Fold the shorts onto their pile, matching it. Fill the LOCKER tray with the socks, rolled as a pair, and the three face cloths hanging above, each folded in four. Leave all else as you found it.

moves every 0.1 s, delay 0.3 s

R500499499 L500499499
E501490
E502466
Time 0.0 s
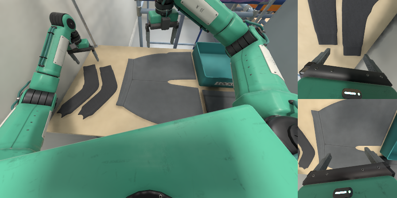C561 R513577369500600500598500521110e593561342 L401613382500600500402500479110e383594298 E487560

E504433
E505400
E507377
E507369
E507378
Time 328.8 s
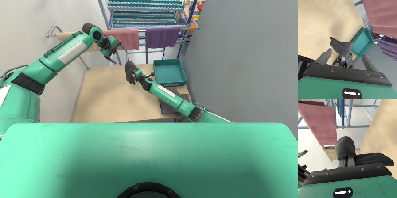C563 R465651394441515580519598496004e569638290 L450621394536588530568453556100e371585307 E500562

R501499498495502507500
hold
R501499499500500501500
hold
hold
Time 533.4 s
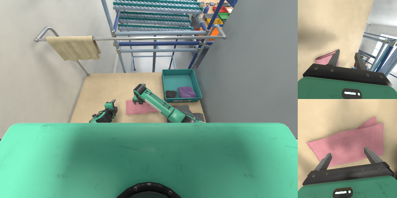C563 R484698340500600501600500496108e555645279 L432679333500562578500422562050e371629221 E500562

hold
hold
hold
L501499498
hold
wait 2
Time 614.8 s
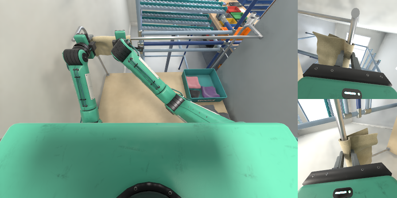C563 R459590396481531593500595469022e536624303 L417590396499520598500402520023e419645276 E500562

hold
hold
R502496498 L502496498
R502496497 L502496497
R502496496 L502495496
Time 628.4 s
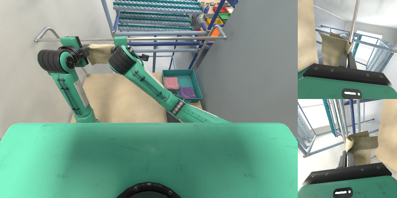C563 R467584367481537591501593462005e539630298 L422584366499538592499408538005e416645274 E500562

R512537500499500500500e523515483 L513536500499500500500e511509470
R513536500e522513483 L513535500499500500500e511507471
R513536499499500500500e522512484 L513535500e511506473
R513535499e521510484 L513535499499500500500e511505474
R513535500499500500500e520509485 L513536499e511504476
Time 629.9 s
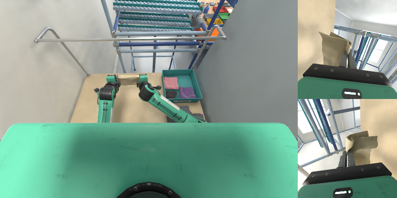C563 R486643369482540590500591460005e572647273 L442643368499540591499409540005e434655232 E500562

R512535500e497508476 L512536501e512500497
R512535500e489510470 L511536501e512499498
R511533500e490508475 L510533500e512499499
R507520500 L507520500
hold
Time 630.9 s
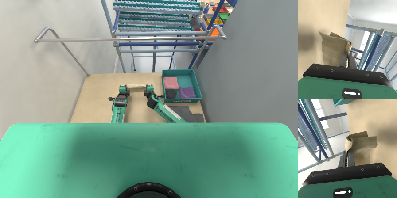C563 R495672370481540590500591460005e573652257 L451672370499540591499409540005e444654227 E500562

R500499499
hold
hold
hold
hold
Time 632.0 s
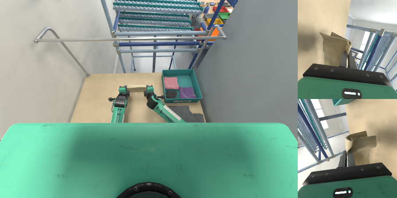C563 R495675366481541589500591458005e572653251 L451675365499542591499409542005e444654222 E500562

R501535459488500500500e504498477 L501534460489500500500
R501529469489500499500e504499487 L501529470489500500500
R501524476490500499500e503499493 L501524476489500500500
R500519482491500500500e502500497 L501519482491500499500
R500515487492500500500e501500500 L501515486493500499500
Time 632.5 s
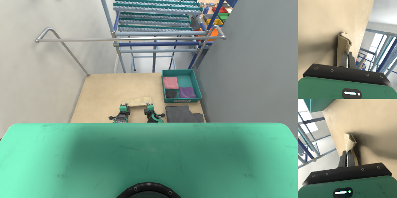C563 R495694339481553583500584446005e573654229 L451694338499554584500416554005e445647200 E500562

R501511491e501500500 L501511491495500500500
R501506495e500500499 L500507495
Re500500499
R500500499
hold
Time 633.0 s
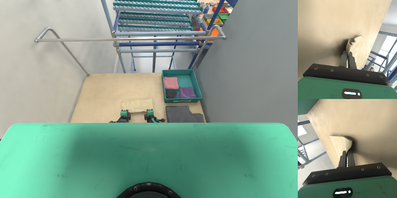C563 R496706327482566573501575433005e574654226 L452705327499567574499426567005e444646196 E500562

L500500499
hold
hold
hold
R499500500
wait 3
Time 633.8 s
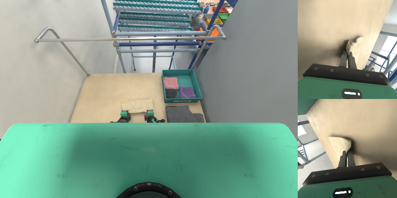C563 R496707327481565573501575433005e574653225 L452706326499567574499426567005e444646196 E500562

hold
R500498501500500500514 L500498501500500500515
R500496502500500500513 L500496502500500500513
hold
L500498500
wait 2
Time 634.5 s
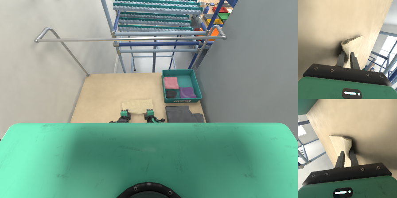C563 R496706328482566573501575433018e573654226 L452705327499567574499426567018e444646196 E500562

hold
R501498494 L500499494
R501497488 L500498488
R502498484 L501497484
R502499484e505498490 L501497484
R502498486e505498492 L501498485
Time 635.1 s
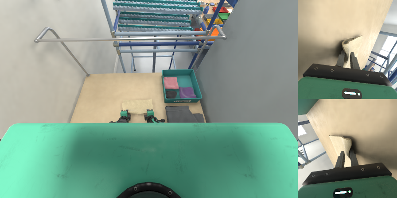C563 R496706327482566573501575433018e574653225 L452705326499567574499426567018e444645195 E500562

R501498487e503498491 L500499487
R500499491 L500499492
R500499497
hold
hold
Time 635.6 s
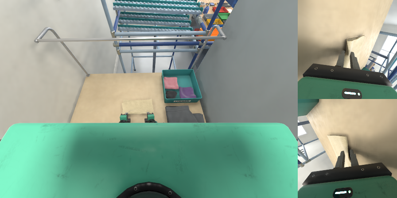C563 R496705319481566573501575433018e576652219 L452704318499567574499426567018e444642189 E500562

hold
R500497495 L499497495
R500494490 L498494490
R501493487 L498493487
R501494488 L498494488
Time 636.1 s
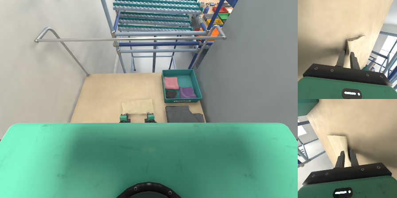C563 R497705319482566573501575433018e576652219 L452704318499567574499426567018e444642188 E500562

R500496493 L499496493
hold
R500499500
hold
hold
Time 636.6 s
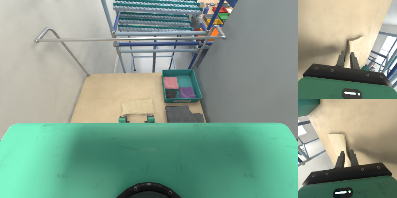C563 R497702314482566573501575433018e577651215 L451702313499567574499426567018e443639184 E500562

hold
R497488500498502499540e496501504 L496495499501500500532
R494476502496503497540 L493490500
R492471502495503497540 L491489500501500500500
R492474502495502496540 L491489500501500500500
R492483506495496495540 L491488500501500500500
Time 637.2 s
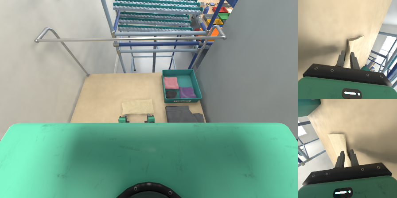C563 R496700314483566573500574433028e576651215 L450701313499567575499425567019e442639183 E500562

R492493509494488495525e505505529 L492489500501500500500
R492498510494485495500e510504535 L492489500501500500500
R492498510494484495500 L492489500501500500500
R492498509493484494500 L491488500
R492498509493484494500 L491489500501500500500
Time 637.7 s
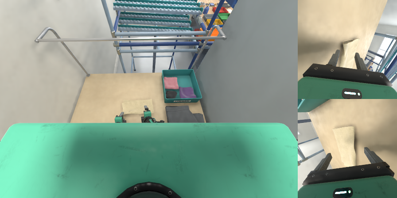C563 R493690316486574566507568427108e572653222 L446696313499566575499425566050e438638182 E500562

R491498509493485495500 L490491503
R491498509494485495500 L488492506501500500500e490502504
R491497509494484495500 L487493508
R493498509493484494500e500496537 L487493508
R493497509493485494500e498495537 L487492508501500500500
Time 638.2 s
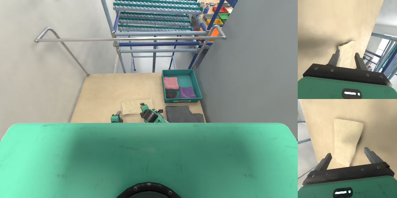C563 R488689322476584549538555426108e575654240 L441690314499564577499423564050e432637181 E500562

R492497508493485495500 L487492508
R493497508493484495500 L487493507
R494497508494484494500 L488493507
R494497508494485495500 L488492508501500500500
R493498508494485495500 L488493508
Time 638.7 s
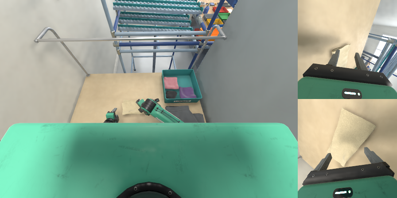C563 R484688327474591533562542433108e574651259 L434686318499564577499423564050e424639184 E500562

R493500507495485494500 L488494508
R493503505497485493500 L488493508
R493504504498486493500 L487492508501500500500
R494504503498486493500 L488493508
R494504504498485493500 L488493508
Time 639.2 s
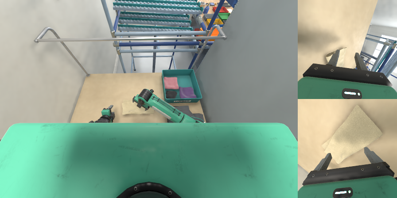C563 R479688332477596513584526453108e569647274 L427683323499563578499422563050e417640188 E500562

R494503505498485493500e487488523 L488493508
R494504505498486492500 L488492508501500501500e491501508
R494504504498486493500 L488492507e491501507
R494503504499485493500 L488492507e488500508
R495502504499486493500 L489493507e488500509
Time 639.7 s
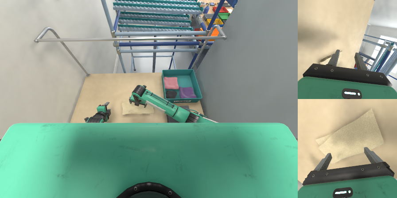C563 R476690335488599505597512478108e562642285 L420679328499562578499422562050e409641193 E500562

R497501503499492496500 L494496505
L498498501
L501498499501500500500
hold
hold
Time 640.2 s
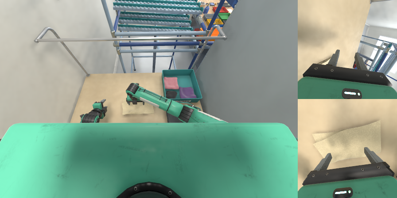C563 R473693337500600500600500501108e555637293 L414676332499562579500421562050e404641196 E500562

R502508499500499500500
R503515499500498500500
R504518498500498500500
R504517498500498500500
R504518498500497500500
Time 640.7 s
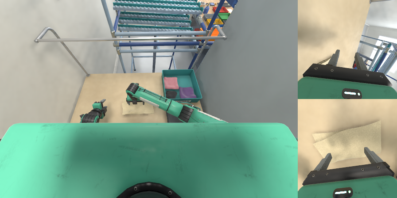C563 R473694337500600500600500502108e555637293 L414676332499561579499421561050e404641196 E500562

R504516499
R503510499
hold
hold
hold
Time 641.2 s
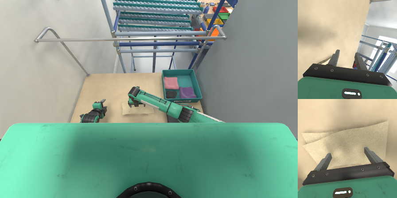C563 R474704337500600500600500506108e555638291 L414676332499561579500421561050e404641196 E500562

hold
hold
R502499499
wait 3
R501502499
R501504499
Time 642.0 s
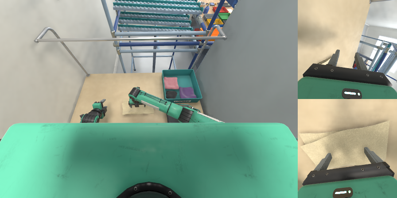C563 R475705337500600500600500506108e555638291 L414676332499561579499421561050e404641196 E500562

R501505499
R500505499
R500505499
R501505500
hold
R501501499
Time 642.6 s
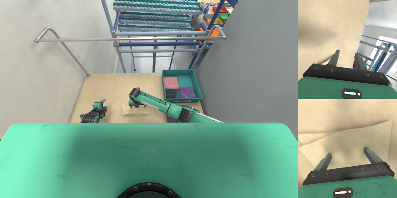C563 R475707336500600500600500506108e554639290 L414676332499561579499421561050e404641196 E500562

hold
hold
R501501499500499500490
R501501499500499500490
R501501499500500500490
R501501499500500500490
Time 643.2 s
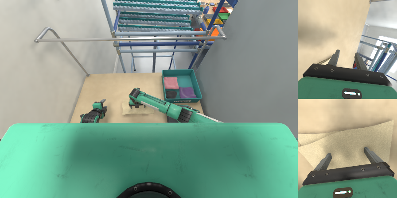C563 R475708337500600500600500506108e554639290 L414676332499561579499421561050e404641196 E500562

hold
R502501499500500500503
hold
hold
hold
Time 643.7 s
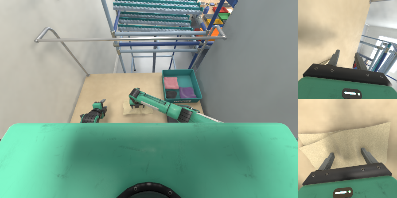C563 R474708337500600500600500507090e554639290 L414676332499561579500421561050e404641196 E500562

hold
R501501499500500500490
R501501499500500500490
R502501499500500500490
R502501499500500500490
R501501499500500500495
R501501499500500500504
hold
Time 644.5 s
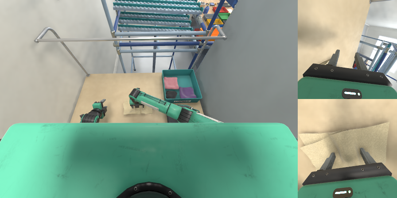C563 R475708337500600500600500507080e554639290 L414676332499561579499421561050e404641196 E500562

hold
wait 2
R502501499500500500490
R502501499500500500490
R501501499500500500490
R501501499500500500490
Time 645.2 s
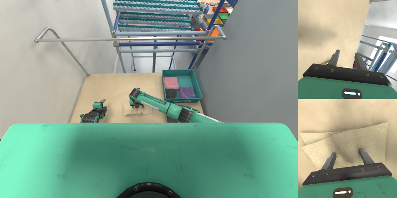C563 R475708337500600500600500507076e554639290 L414676332499561579499421561050e404641196 E500562

hold
R502501499500500500503
hold
hold
hold
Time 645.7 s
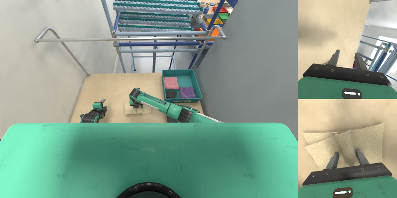C563 R475708337500600500600500507057e554639290 L414676332499561579499421561050e404641196 E500562

hold
R501501499500500500490
R502501499500500500490
R502500499500500500490
R502501499500500500490
R501501499
R501501499500500500503
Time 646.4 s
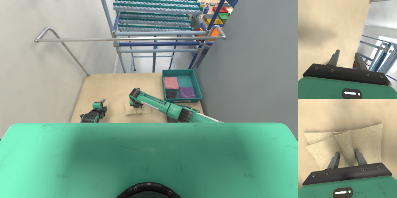C563 R475708337500600500600500507043e554639290 L414676332499561579499421561050e404641196 E500562

hold
hold
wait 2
R501500499500500500490
hold
R502500499500500500496
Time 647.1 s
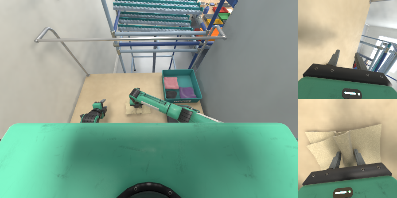C563 R475708337500600500600500507043e554639290 L414676332499561579499421561050e404641196 E500562

hold
hold
hold
R501500499500501500490
hold
hold
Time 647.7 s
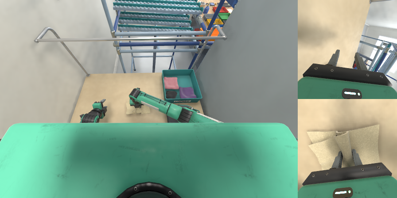C563 R475708337500600500600500507032e554639290 L414676332499561579499421561050e404641196 E500562

hold
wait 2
R502500499500500500494
hold
R502501499500500500494
hold
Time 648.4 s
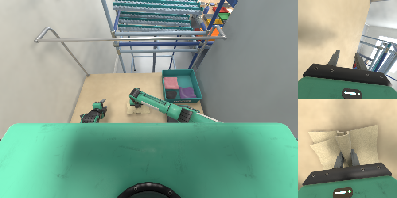C563 R475708337500600500600500506021e554639290 L414676332499561579499421561050e404641196 E500562

R501501499500500500494
hold
hold
hold
R502501499500500500495
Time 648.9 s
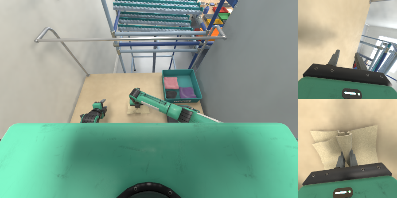C563 R475708337499600500600501506014e554639290 L414676332499561579499421561050e404641196 E500562

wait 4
R501494500
R501488500
R501485500500499500504
R501484499e504496506
R501483499
R501484499
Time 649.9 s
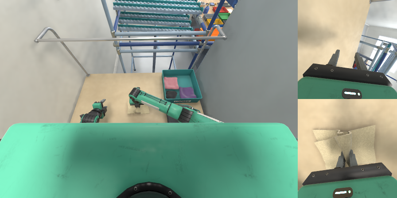C563 R475705337500600500600500506014e555639290 L414676332499561579499421561050e404641196 E500562

R501484499500500500500
R501484499
R501483499500501500500
R501484499500502501500
R500485499
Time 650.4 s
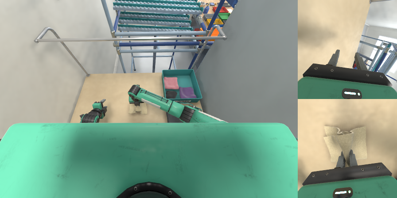C563 R475697337500600500600500507013e557637292 L414676332499561579499421561050e404641196 E500562

R501485499500501501500
R501484499500502501500
R501485499500502501500
R501485499500502501500
R502485499500502502500
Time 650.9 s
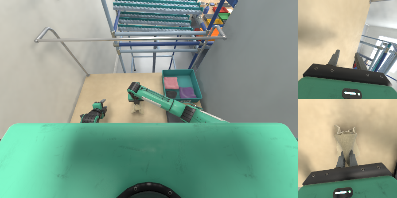C563 R475689336499600500600501504013e558637293 L414676332499561579499421561050e404641196 E500562

R503484501501506504500
R504484502501510506500
R505484503501511508500e512503496
R506484504502512508500
R506484504502512508500
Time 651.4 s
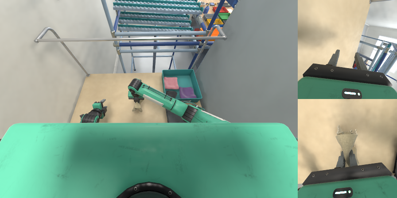C563 R476680337494600501600506496013e560637293 L414676332499561579499421561050e404641196 E500562

R505484504501512508500
R506483504501512507500
R505483504502511507500
R506484504502511508500
R506485504501511507500
